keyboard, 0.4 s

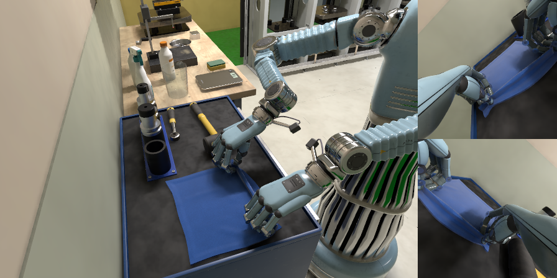R 29 560 555, -3 100 -2, -91 -3 -41, 0, tips 16 77 126, 28 90 127, 6 93 127, -11 90 122, -28 93 106. L 96 560 371, -4 100 -1, 96 4 27, 0, tips 15 -78 127, 24 -93 127, 6 -94 127, -11 -90 122, -28 -93 106. Camera 579, -4 63 77, 100 7 0

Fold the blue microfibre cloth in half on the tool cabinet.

R> d25 r13 w9 index 0 1 0 L> d24 r13 w8
